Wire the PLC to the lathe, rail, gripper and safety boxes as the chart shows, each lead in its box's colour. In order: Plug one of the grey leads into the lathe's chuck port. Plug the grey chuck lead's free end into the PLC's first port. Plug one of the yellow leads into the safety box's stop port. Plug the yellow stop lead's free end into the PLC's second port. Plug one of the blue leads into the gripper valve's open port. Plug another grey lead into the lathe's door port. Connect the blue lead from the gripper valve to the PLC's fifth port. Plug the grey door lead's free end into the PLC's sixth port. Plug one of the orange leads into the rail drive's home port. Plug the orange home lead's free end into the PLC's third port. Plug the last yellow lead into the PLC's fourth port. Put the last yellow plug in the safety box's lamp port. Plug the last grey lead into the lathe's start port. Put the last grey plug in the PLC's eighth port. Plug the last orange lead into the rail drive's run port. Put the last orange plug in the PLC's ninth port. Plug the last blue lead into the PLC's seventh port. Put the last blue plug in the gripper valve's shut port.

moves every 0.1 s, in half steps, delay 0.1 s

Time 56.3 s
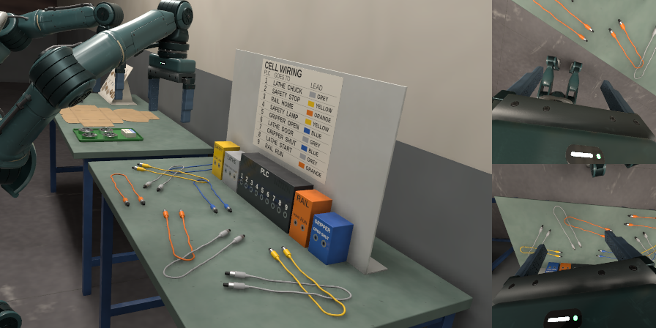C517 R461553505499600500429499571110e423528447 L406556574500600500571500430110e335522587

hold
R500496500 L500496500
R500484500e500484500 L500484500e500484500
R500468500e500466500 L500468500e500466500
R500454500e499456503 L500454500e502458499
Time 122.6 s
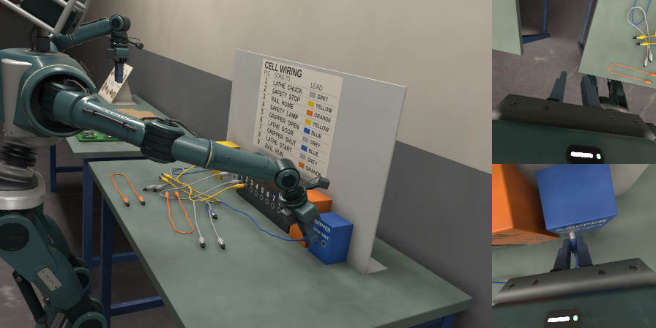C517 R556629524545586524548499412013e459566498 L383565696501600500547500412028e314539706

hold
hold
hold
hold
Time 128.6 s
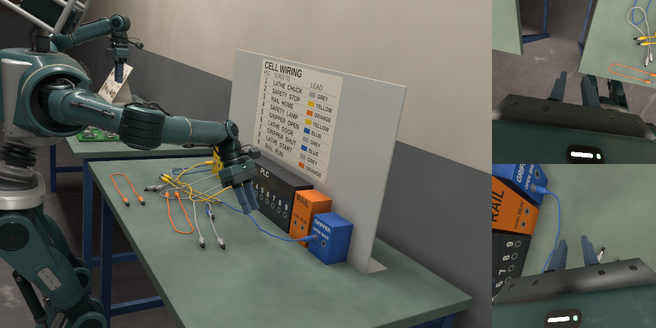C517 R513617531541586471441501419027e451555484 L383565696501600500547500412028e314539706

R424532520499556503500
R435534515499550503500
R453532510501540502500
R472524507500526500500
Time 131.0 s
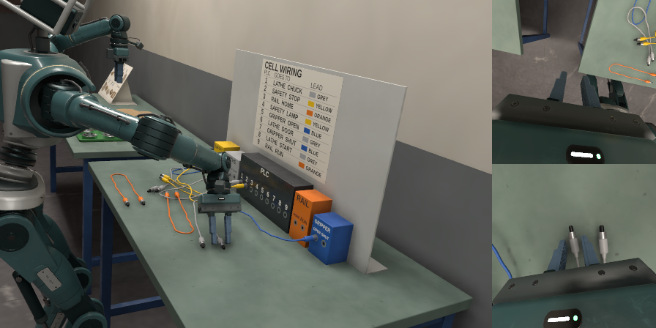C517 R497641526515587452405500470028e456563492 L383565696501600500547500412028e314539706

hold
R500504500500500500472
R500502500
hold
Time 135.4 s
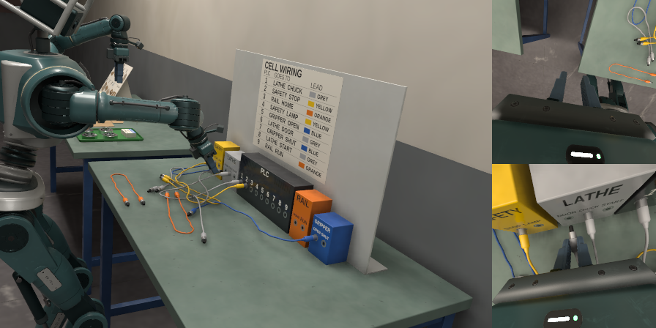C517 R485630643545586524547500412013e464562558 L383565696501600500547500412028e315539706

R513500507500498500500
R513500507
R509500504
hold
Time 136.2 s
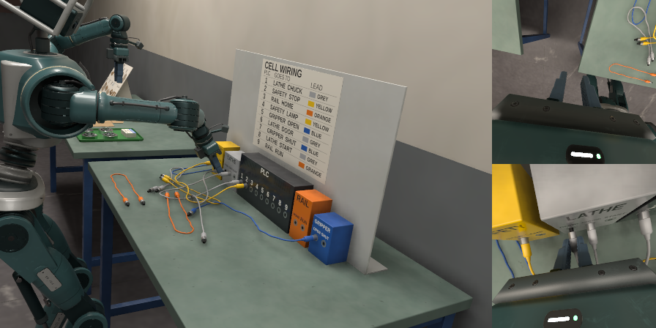C517 R489630645544586524548500412013e463562559 L383565696501600500547500412028e315539706

R521502509
hold
hold
hold
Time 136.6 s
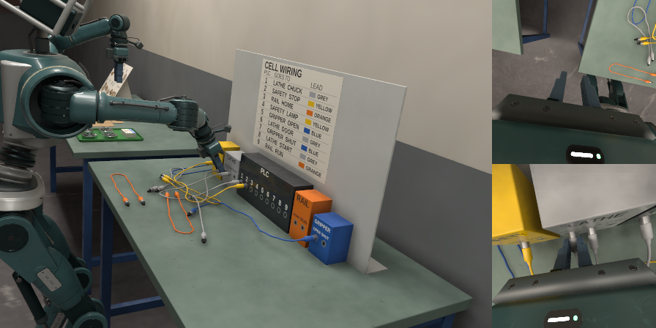C517 R490630646544587523547500412013e462563560 L383565695501600500547500412028e315539706

R505502502
R499502498
hold
hold
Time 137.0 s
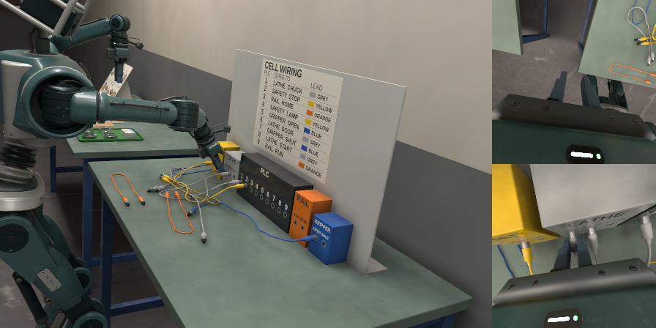C517 R490630646544586524548500412013e463563560 L383565696501600500547500412028e315539706

hold
hold
hold
hold
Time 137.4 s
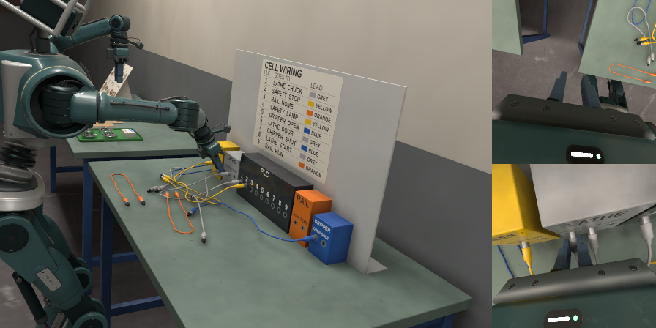C517 R490630646545586524548500412013e463563560 L383565696501600500547500412028e315539706

hold
hold
hold
hold
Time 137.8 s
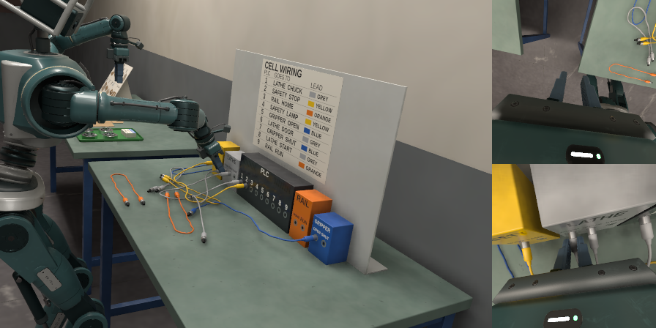C517 R490630646545586524548500412013e463563560 L383565696501600500547500412028e315539706

hold
hold
hold
hold
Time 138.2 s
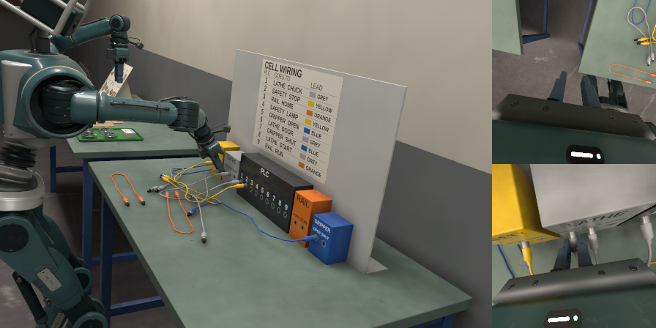C517 R490630646545586524548500412013e463563560 L383565696501600500547500412028e315539706

hold
hold
hold
hold
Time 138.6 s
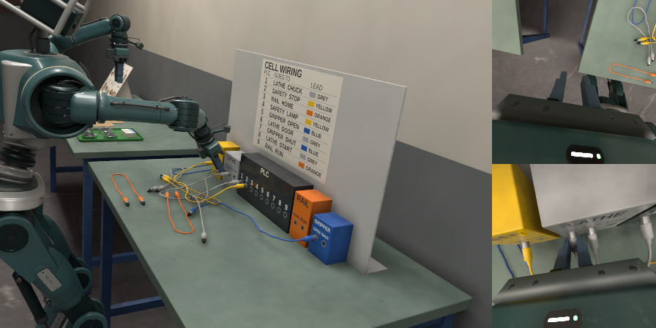C517 R490630646545586524548500412013e463563560 L383565696501600500547500412028e315539706

hold
hold
hold
hold
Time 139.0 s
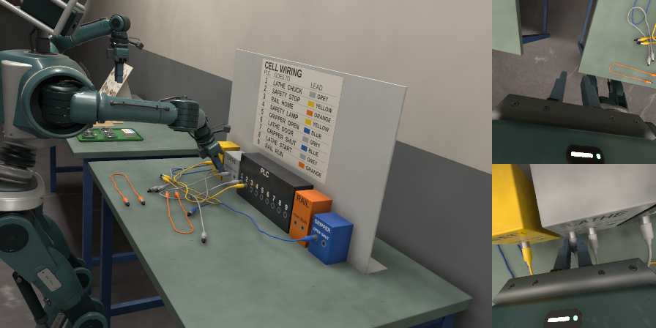C517 R490630646545586524548500412013e463563560 L383565696501600500547500412028e315539706

hold
R498500497500502500515
hold
hold
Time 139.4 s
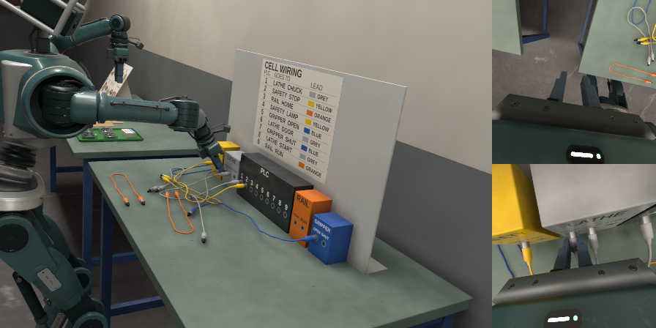C517 R490630646545586524547500412017e463563560 L383565696501600500547500412028e315539706

hold
R498494501
R494476497500504500500
R491458491500512500500
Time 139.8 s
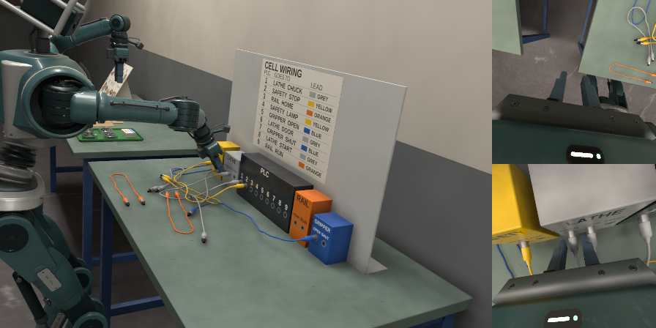C517 R490629646545586524547500412028e463562560 L383565696501600500547500412028e315539706

R492456486500530500500
R497462479500546500500
R504464466500556500500
R511464455500564500500
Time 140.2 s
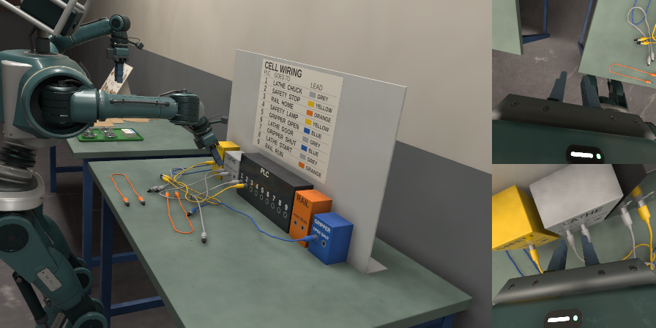C517 R488620642549586514527500404028e462558561 L383565696501600500547500412028e315539706

R513470449501566502500e495482512
R514476447500566500500
R515478446500566500500
R517482445500566500500
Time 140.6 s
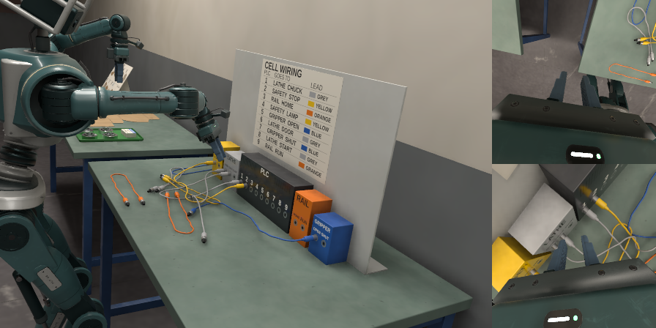C517 R491614632549586489478500402028e462554563 L383564696501600500547500412028e314538706

R517482445500566500500
R515484446500566500500
R515488446500566500500
R515492446498566501500e496490505
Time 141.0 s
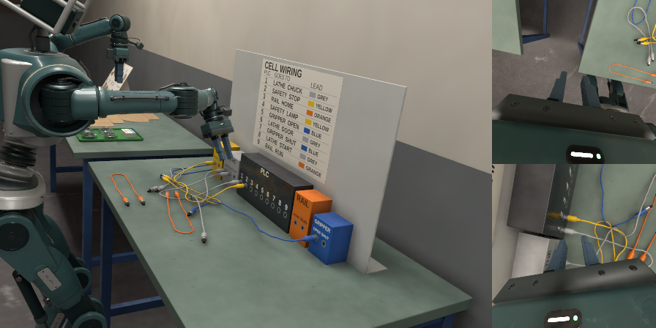C517 R495610621539587469438500422028e461554564 L383565696501600500547500412028e314539706

R514496447498564501500e497488502
R512498448500564500500e500492500
R512508448500566500500e500500500
R511514450500564500500
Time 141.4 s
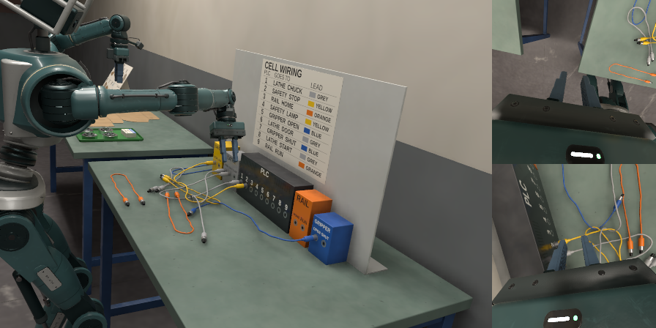C517 R498609607516587453405500468028e461552564 L383565696501600500547500412028e314539706

R508522457500562500500
R505524463500558500500
R503522473500544500500
R503518480500530500500
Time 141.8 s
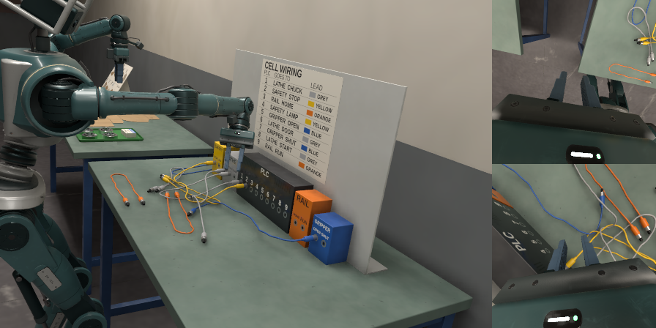C517 R500613598492587451401500515028e461556564 L383565696501600500547500412028e314539706

R501508490500516500500
hold
hold
hold
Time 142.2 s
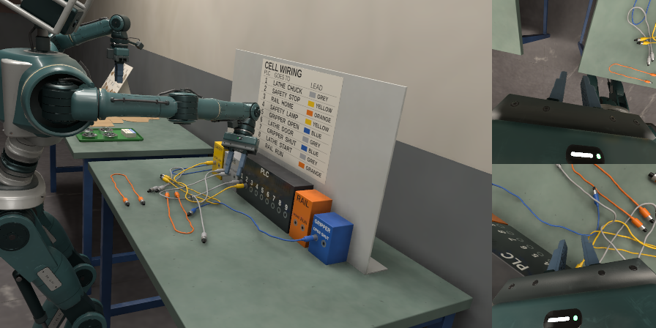C517 R501615595485587452404500530028e461558563 L383565696501600500547500412028e314539706

hold
B495500500
B482500500
B467500500
B455501501
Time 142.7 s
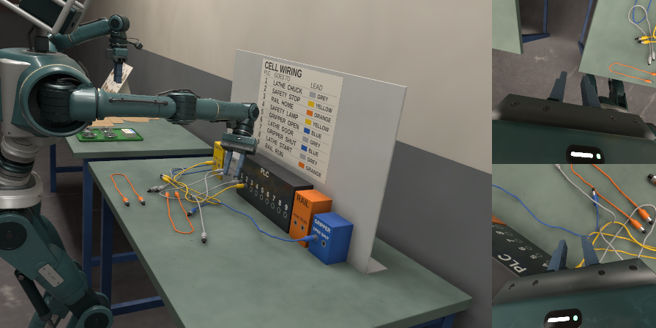C517 R498616594485586452404499529028e458558562 L381565695500600500547500412028e312539705

B451501501
B455501500
B467500500
B484500500
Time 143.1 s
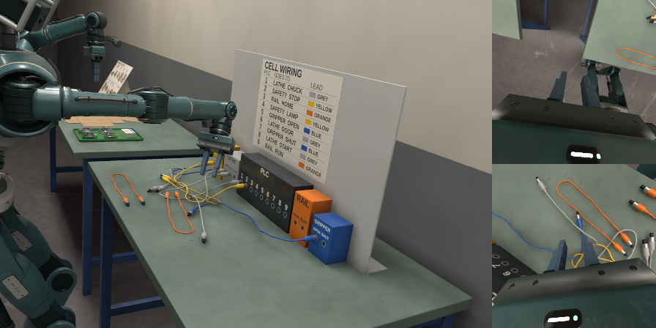C517 R479615585485587452404500529028e440558553 L362565685501600500547500412028e293539696

hold
hold
hold
hold
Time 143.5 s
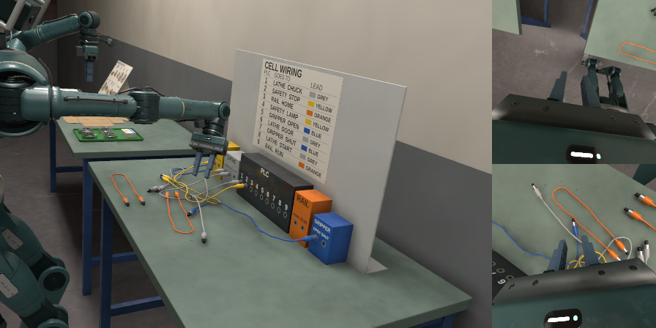C517 R476615583485587452404500529028e437558551 L359565683501600500547500412028e290539694

hold
hold
R500528500
R499552498
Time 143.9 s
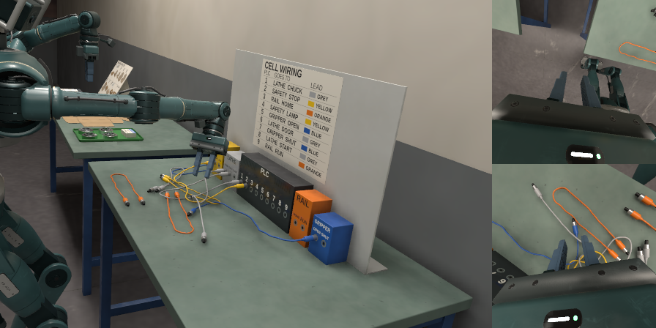C517 R476615583485587452404500529028e437558551 L359565683501600500547500412028e290539694

R499554498
R500540500
R500522500499500498500
hold
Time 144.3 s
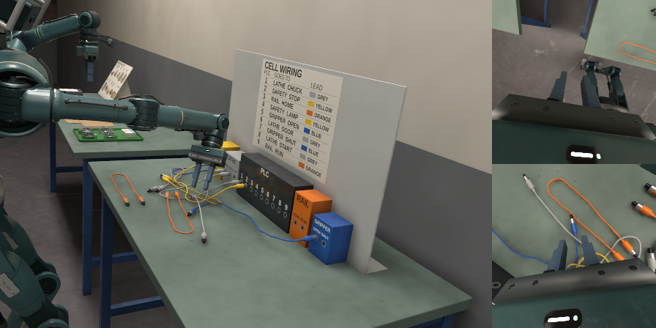C517 R476625583485587452404499529028e436564553 L359565683501600500547500412028e290539694

hold
hold
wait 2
R494502481500500500493
R487504461
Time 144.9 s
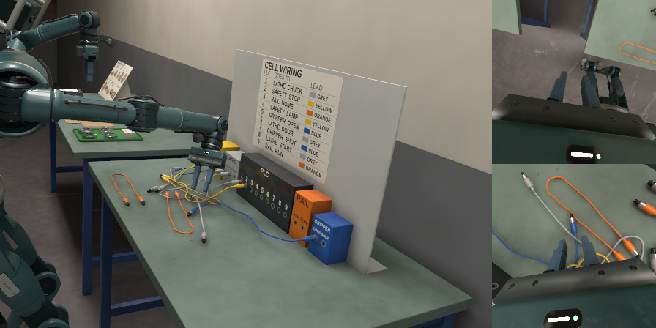C517 R476626583485586452404500529028e436564553 L359565683501600500547500412028e290539694

R486508450
R486516455500498500500
R490532469
R494544485
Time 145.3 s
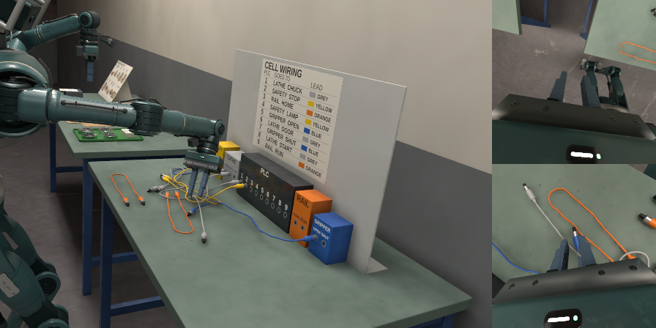C517 R473628573486587452404501528021e441563538 L359565683501600500547500412028e290539694

R499548494
R500544500
R500534500
R500522500
